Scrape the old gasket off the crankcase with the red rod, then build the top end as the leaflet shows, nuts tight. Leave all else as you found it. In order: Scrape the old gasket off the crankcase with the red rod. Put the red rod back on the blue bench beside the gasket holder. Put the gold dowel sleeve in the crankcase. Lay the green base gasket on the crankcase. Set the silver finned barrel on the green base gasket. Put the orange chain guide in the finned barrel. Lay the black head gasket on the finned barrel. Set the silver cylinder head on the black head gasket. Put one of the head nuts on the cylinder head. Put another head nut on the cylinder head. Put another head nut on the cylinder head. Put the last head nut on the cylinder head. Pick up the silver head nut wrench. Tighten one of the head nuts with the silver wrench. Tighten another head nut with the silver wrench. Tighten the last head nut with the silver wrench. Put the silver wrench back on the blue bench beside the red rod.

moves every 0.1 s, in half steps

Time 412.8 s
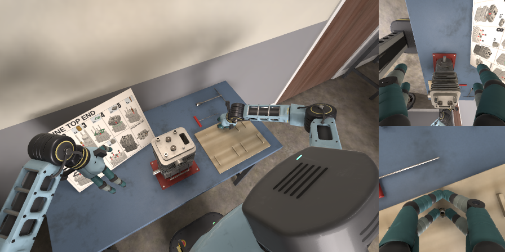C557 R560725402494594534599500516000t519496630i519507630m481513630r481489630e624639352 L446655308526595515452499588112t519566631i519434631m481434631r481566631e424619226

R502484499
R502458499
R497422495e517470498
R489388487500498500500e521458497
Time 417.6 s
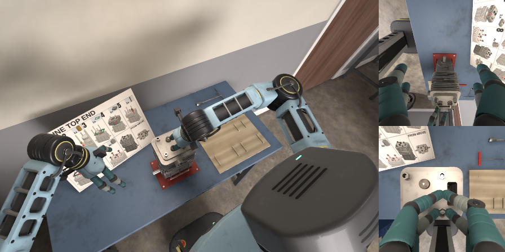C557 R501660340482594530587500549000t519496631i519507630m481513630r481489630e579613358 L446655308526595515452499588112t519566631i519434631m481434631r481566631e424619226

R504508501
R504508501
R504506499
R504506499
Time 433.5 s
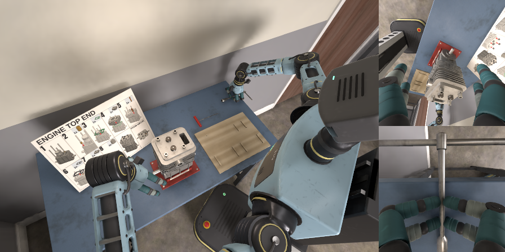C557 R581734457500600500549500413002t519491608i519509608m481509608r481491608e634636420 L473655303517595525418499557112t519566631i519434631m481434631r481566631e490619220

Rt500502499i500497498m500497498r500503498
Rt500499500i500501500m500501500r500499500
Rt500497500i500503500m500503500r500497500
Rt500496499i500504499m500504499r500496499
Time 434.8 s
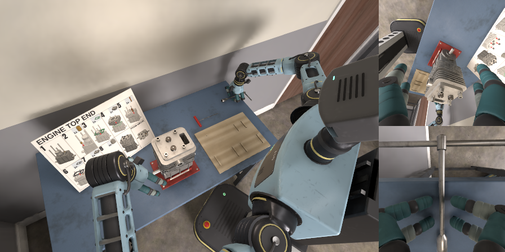C557 R581734457499600501549501413023t519480609i519520609m481520609r481481609e634636420 L473655303517595525418499557112t519566631i519434631m481434631r481566631e490619220

R504462501500496500500
R510450503500478500500
R519444507500456500500
R528444511500428500500
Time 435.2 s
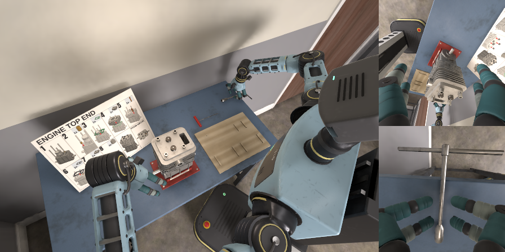C557 R582727458499600501557501418023t519480609i519520609m481520609r481480609e637633419 L473655303517595525418499557112t519566631i519434631m481434631r481566631e490619220

R535446517500410500500
R540450521500398500500
R545456524500394500500
R545468524500392500500
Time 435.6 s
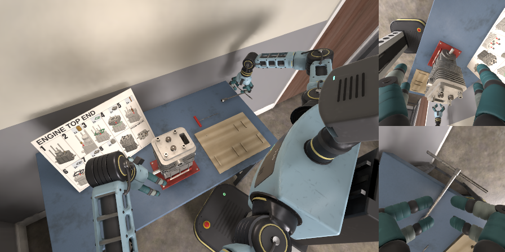C557 R588719461499600501591501459023t519480609i519520609m481520609r481480609e643629418 L473655303517595525418499557112t519566631i519434631m481434631r481566631e490619220

R545482526500392500500
R545492526500394500500
R544498528500398500500
R540500523502412501500
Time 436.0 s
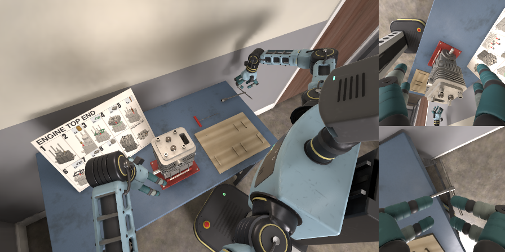C557 R595717465498600500598502519024t519480609i519520609m481520609r481480609e645628417 L473655303517595525418499557112t519566631i519434631m481434631r481566631e490619220

R530502518502430501500
R520502509502456501500
hold
hold
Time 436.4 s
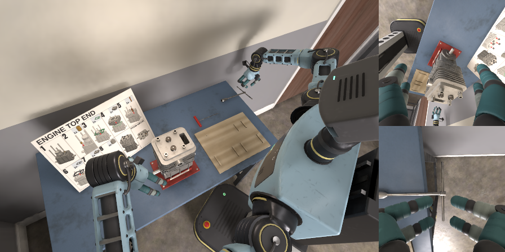C557 R599717468498600500587502548024t519480609i519520609m481520609r481480609e646628416 L474655303517595525418499557112t519566631i519434631m481434631r481566631e490619220

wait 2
Rt500499501
Rt500495507i500505507m500505507r500495507
Rt500481518i500520518m500519518r500481518
Rt500467521i500536522m500536522r500464522
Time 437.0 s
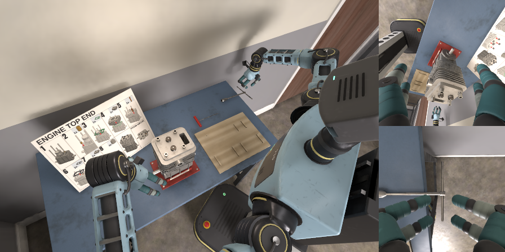C557 R600718468498600500587502549034t519474616i519525615m481525615r481475615e646627416 L473655303517595525418499557112t519566631i519434631m481434631r481566631e490619220

Rt500461515i500537517m500537517r500463517
Rt500473506i500531507m500531507r500469507
Rt500485500
hold
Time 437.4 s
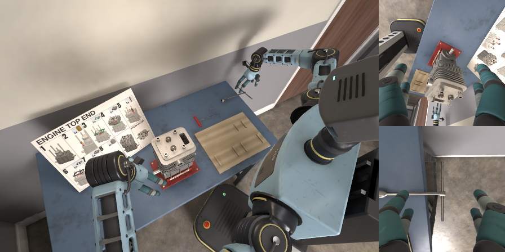C557 R599718468498600500587502549111t519436631i519563632m481563632r481437632e646627416 L473655303517595525418499557112t519566631i519434631m481434631r481566631e490619220

hold
R502508499497500505500t500505500i500495500m500494500r500506500
R503520497493500511500t500512500i500488500m500488500r500512500
R505528497492502514500t500512500
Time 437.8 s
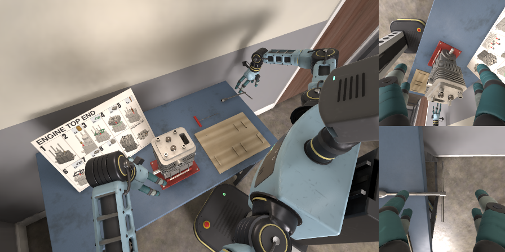C557 R600718468497600499587503549110t519437631i519564632m481563632r481437632e645628417 L473655303517595525418499557112t519566631i519434631m481434631r481566631e490619220

R504530499492502516500t500511499i500490499m500490499r500510499
R504530499492502516500t500511499i500490499m500490499r500510499
R505530497492502516500t500512500i500489500m500489500r500511500
R503534497492502514500t500513501i500488500m500488500r500512500
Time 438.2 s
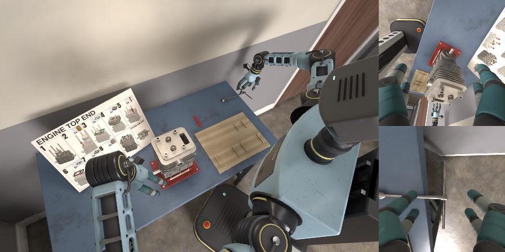C557 R600724467487599493587515548078t519454631i519549631m481548631r481452631e644630417 L473655303517595525418499557112t519566631i519434631m481434631r481566631e490619220

R505540495495502513500t500513501i500488500m500488500r500512500
R503542497t500512500i500488500m500488500r500512500
R505544497t500512500i500488500m500488500r500512500
R502542499499500502500t500512500i500488500m500488500r500512500
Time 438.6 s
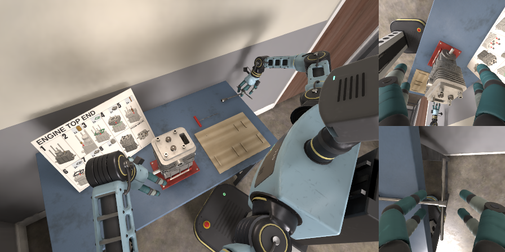C557 R600730467481598490586521546054t519468631i519537631m481537631r481463631e642633418 L473655303517595525418499557112t519566631i519434631m481434631r481566631e490619220

R502540499t500505500i500488500m500488500r500512500
R501528498t500506500i500489500m500489500r500511500e480512505
Ri500495500m500494500r500505500
Rt500502500m500499500
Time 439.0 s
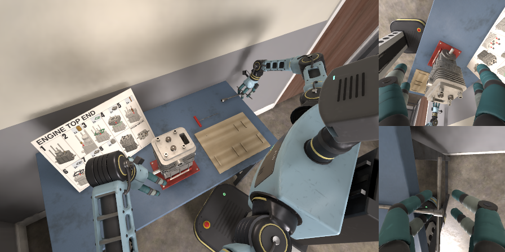C557 R600737467481598489586522546030t519477631i519524631m481523631r481477631e638636419 L473655303517595525418499557112t519566631i519434631m481434631r481566631e490619220

Rt500508498i500489497m500490497r500510497
Rt500501500i500498500m500498500r500502500
Rt500505500i500495500m500495500r500505500
Rt500503501i500497501m500497501r500503501
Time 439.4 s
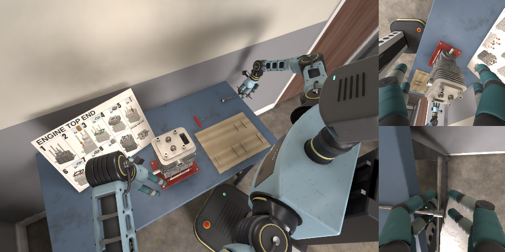C557 R600737467481598490586522546022t519481631i519519631m481519631r481481631e638636419 L473655303517595525418499557112t519566631i519434631m481434631r481566631e490619220

Rt500505500
Rt500505500i500495500m500495500r500505500
Rt500505500i500495500m500495500r500505500
Rt500505500i500495500m500495500r500505500
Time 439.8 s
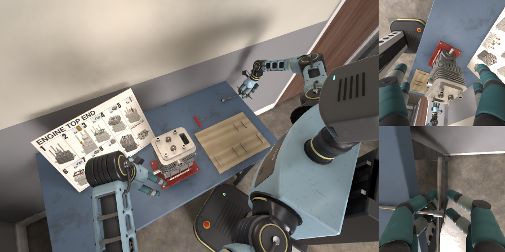C557 R600737467481598490586522546011t519487631i519514631m481514631r481486631e638636419 L473655303517595525418499557112t519566631i519434631m481434631r481566631e490619220

Rt500505500i500495500m500495500r500505500
Rt500505500i500495500m500495500r500505500
Rt500505500i500495500m500495500r500505500
Rt500504500i500495500m500495500r500505500
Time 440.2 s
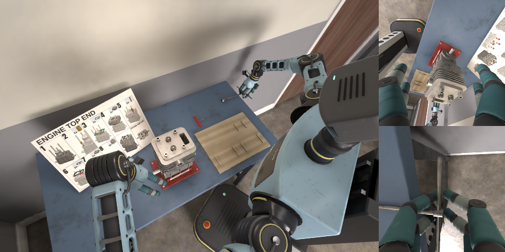C557 R600737467481598490586522546000t519493631i519509631m481509631r481491631e638636419 L473655303517595525418499557112t519566631i519434631m481434631r481566631e490619220

Rt500501500i500497500m500497500r500503500
Rt500512495i500483492m500484492r500516492
Rt500526483i500464473m500465473r500535473
Rt500536469i500453449m500454450r500546450
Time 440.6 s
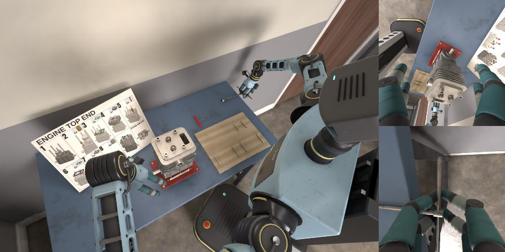C557 R600737467481598490586522546000t519496631i519506631m481505630r481495630e638636419 L473655303517595525418499557112t519566631i519434631m481434631r481566631e490619220

Rt500537465i500452442m500453443r500547443
Rt500536466r500546444
Rt500535468m500454444
hold
R501494498501500496500
